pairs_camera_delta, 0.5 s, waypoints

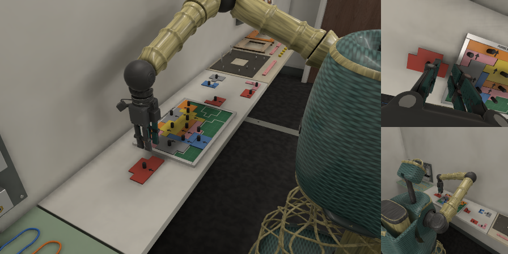R -137 45 951, 2 81 58, 48 -52 71, 28. Camera 657, 1 -82 -57

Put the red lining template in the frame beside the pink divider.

position x=-26 y=+41 z=-18 rotation rx=-0.6 ry=-0.5 rz=+1.1
